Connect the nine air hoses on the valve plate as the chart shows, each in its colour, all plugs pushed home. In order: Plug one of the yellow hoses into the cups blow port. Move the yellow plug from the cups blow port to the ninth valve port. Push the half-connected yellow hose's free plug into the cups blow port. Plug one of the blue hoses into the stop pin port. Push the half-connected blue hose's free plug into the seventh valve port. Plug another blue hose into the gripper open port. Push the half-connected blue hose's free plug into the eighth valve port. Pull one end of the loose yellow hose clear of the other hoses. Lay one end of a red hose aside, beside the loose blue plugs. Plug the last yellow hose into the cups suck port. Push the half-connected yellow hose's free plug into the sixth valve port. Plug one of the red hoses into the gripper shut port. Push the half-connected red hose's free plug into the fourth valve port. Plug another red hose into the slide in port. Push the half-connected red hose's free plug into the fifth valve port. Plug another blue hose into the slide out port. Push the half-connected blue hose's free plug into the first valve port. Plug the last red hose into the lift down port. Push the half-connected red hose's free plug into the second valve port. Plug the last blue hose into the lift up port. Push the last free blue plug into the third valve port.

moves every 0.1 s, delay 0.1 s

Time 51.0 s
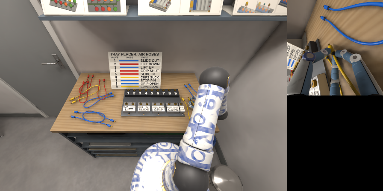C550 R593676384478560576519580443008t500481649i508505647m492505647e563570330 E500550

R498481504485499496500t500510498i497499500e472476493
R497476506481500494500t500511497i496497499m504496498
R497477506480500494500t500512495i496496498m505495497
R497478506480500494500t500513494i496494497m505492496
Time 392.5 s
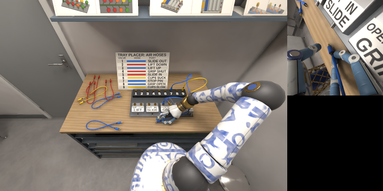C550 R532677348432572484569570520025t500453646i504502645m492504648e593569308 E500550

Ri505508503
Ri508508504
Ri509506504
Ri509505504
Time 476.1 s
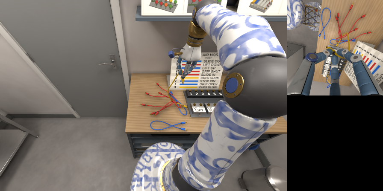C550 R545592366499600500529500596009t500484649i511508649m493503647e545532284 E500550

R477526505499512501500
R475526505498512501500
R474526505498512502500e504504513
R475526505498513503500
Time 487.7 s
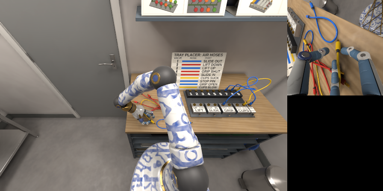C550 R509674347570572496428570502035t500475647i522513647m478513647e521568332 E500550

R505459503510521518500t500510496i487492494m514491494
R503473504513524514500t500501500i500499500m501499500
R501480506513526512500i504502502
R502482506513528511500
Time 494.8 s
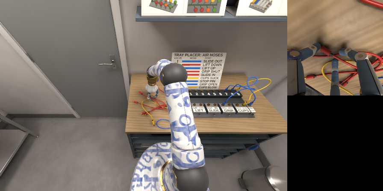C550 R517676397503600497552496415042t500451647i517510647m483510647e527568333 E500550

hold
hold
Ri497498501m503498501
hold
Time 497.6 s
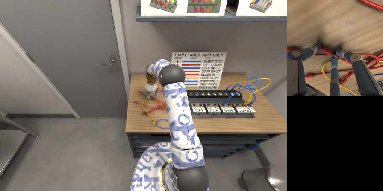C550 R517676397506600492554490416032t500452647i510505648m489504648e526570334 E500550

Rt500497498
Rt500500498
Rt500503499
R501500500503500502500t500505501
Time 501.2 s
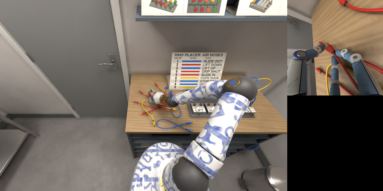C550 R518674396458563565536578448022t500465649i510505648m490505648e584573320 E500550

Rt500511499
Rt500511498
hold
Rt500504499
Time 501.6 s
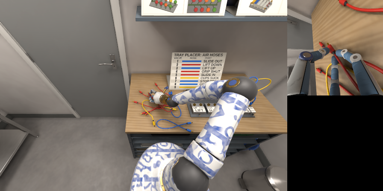C550 R518674396458563565536578448013t500479647i510505648m490505648e584573320 E500550

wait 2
Rt500506501
hold
Rt500507500
hold
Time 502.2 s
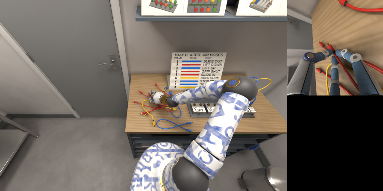C550 R518674396458563565536578448008t500486648i510505648m490505648e584573320 E500550

Rt500502499
hold
hold
hold
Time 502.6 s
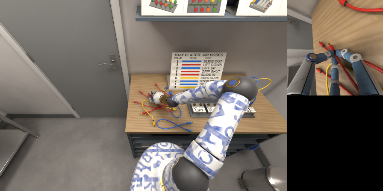C550 R518674396458563565536578448006t500488647i510505648m490505648e584573320 E500550

hold
Ri496498497m505498497
hold
Ri496498498
Ri494498498m504499498
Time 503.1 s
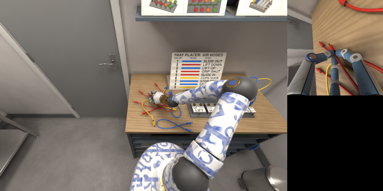C550 R518674396458563565536578448005t500488647i510504647m491504647e584573320 E500550

Ri491498496
Ri490498496
Ri489499495
Ri489499495
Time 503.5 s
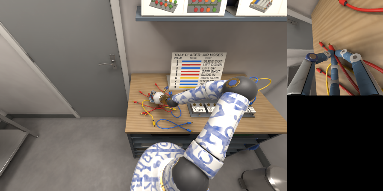C550 R518674396458563565536578448005t500488647i508504647m490504647e584573320 E500550

Ri489499495
Ri489499495
hold
hold
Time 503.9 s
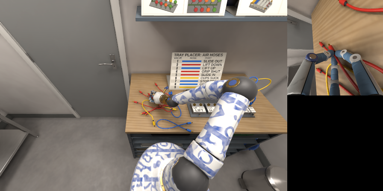C550 R518674396458563565536578448005t500488647i508504647m489504647e584573320 E500550

R502490498493498495500m507499497
R503479496487496490500m511499495
R504473494485495488500m512500495
R506474494485493488500m513501495
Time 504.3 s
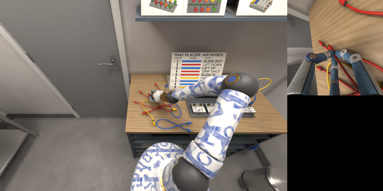C550 R519669395461573556545568442005t500488647i507505647m489504647e573559317 E500550

R510475492486491488500i490498495
R511476490487490488500i495498497m513501495
R515477488488489489500t500500501i497498498m513501495
R519479487489487490500e496489489
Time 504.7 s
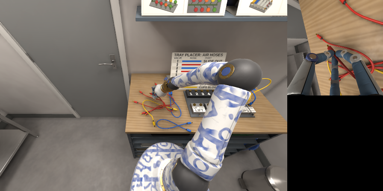C550 R523659390469588536563547438006t500489646i508506647m490505647e562549311 E500550

R523482484491484491500t500499501e504493488
R525483481493483491500i496497498m512500495e506494487
R526484479495482493500t500498500m512499495
R528484479495481494500t500498499i493496497m507498496
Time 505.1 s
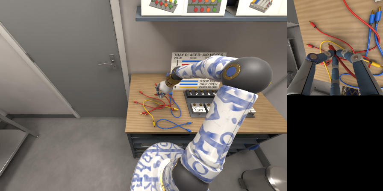C550 R532651383475595520580532450006t500488647i510506647m492506647e565545305 E500550

R531486480496481495500i494497498m504498498
R492504505501505502500t500499499m503498498
Rt500501499i491497495
Rt500502500i490497495
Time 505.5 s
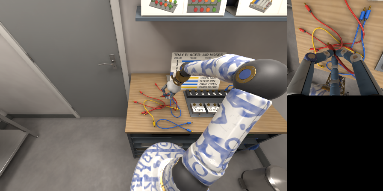C550 R535650381475595517584530455007t500487646i509504647m490504648e564545304 E500550

Rt500504501i489498495
Rt500505501i489498495
R501499500500499499500i489499495
R507496496499495498500t500503500i489499495
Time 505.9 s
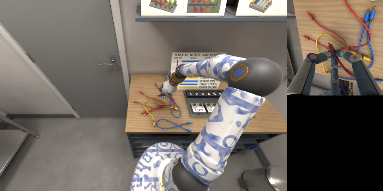C550 R535650381475595517584530454005t500490647i508505647m489504648e565545304 E500550

R515492490498491497500t500500499
R525491485498487497500t500497499
R532492482498484497500t500495500i490497495e517500487
R537494479498483498500t500495499
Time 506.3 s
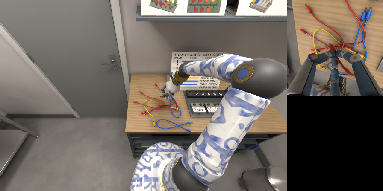C550 R542647376477597512591526467005t500489646i508505647m489505648e569544299 E500550

R536495480498484499500t500495500i492497496
R529497485499488500500i493497496
R520498491499492500500t500500501i495498497
R510499495499496500500t500505501i496498497
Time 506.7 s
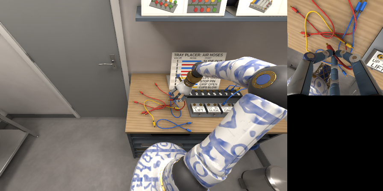C550 R556645369476597506596525486008t500484646i508504647m489504648e574544294 E500550

Rt500504501
R500500500t500505501
Rt500506500i493498496
Ri490497495
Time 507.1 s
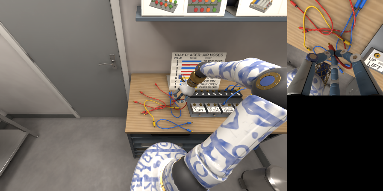C550 R557645369476597505596524488006t500488648i509504647m490504647e575545294 E500550

Rt500504498
Rt500499498i490497495
Rt500495499
Rt500495499
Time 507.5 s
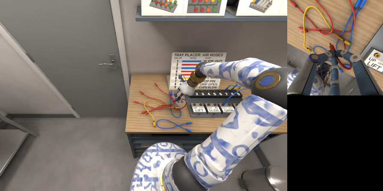C550 R557645369476597504596524488005t500489647i508505647m490505648e575545294 E500550

Rt500495499
hold
Rt500504501i495498497
Rt500504501
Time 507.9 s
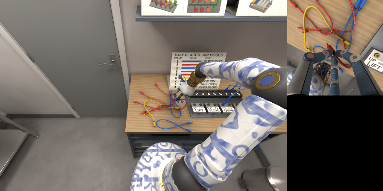C550 R557645369476597504596524488008t500484646i508504647m489504647e575545294 E500550

Rt500504502i496499498
Rt500506500i493498496
Ri491497495
Rt500504499i490497495
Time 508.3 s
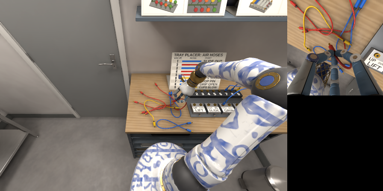C550 R557645369476597504596524488005t500490648i509504647m490504647e575545294 E500550

Rt500501498i490497495
R502500503500499500500t500495499
R509501516500493500500
R515502529500488500500t500495499i490497495
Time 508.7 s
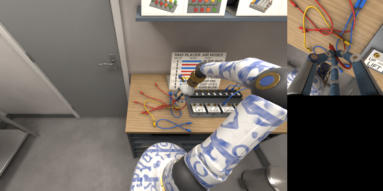C550 R558645370476597504596524489006t500488647i508504647m489504647e576547297 E500550

R514503536500485499500i489498495
R510502537501484499500t500499499
R504501538501484500500t500503500e506532534
R501502537500485500500t500506500e502533534
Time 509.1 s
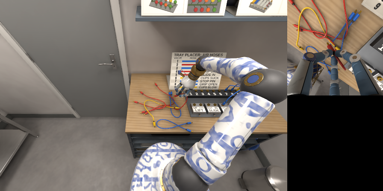C550 R563646385476597499596524511008t500485646i507504647m489504648e581559310 E500550

R499502531500488499500t500504502
R498500522501492499500t500505501
R499499511501496500500
Rt500502500
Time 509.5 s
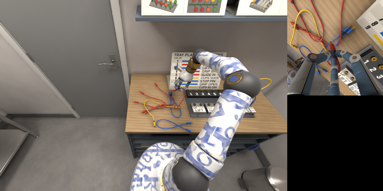C550 R562646396476597495594524525005t500490647i507505647m488504648e579567319 E500550

hold
R500499500501500499500
hold
R500500500
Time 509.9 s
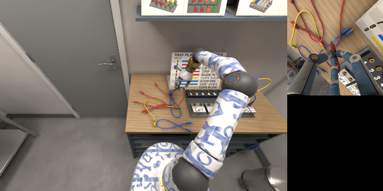C550 R562646397477597495594524526005t500491648i507505647m488504648e579567319 E500550

hold
hold
R503498500500490500500
R505497499500481499500
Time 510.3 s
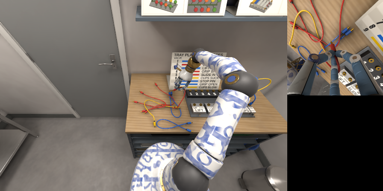C550 R562646397477597495593524527005t500491648i507505647m488505648e579568320 E500550

R506499499500477499500
R506499498500476499500
R506498498500476499500
R506498498500477499500
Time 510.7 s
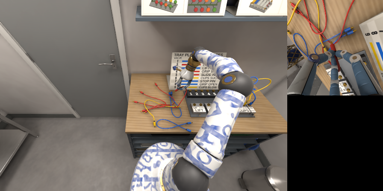C550 R564646396481597488579523557005t500491648i507505647m488504648e578571323 E500550

R506498498500477499500e500508505
R507497498500477499500
R507498497499476499500
R507498497499476500500
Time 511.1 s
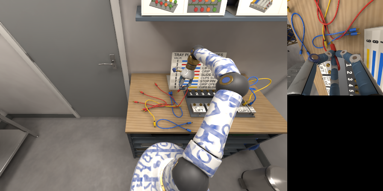C550 R567644395487598483556522580005t500491648i507505647m488504648e578573324 E500550

R507498497499477500500
R509497496499477499500
R509498496499477499500
R509498496499477499500
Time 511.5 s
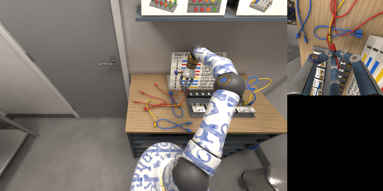C550 R570644393494597478525523594005t500491648i507506647m488504648e577574325 E500550

R509498496498477499500
R509497495498477499500e502501500
R510497495498477499500
R511498495498477499500
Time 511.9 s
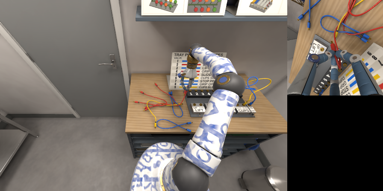C550 R573643390502597475493525597005t500491648i507506647m488504648e578574325 E500550

R509498495498477498500
R509497495497477498500
R510497495497478498500
R511497495497478498500
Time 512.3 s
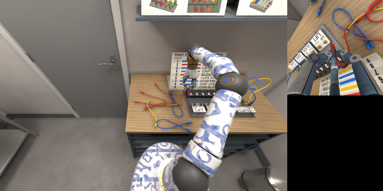C550 R578642388513596474461529588005t500491648i507506647m488504648e578572324 E500550

R511496495497478497500
R511496496497478496500t500497498i498496497e503494494
R510496495496478496500t500496499i498495497e504494493
R511496494496478496500t500496499i498494497
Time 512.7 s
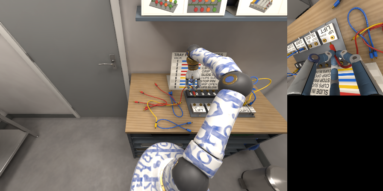C550 R583641385525594476437534570005t500489647i508505647m489504648e579569321 E500550

R510496494495478495500t500496499i494493496
R509496495495479495500i492494495
R507497496495483496500t500499500i491495495
R506498496496488497500
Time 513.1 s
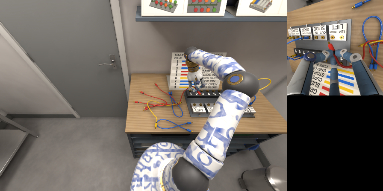C550 R587639382538590480421543544007t500485645i508502646m490501647e579566318 E500550

hold
R501499500
R500500500500500500500
R500500500
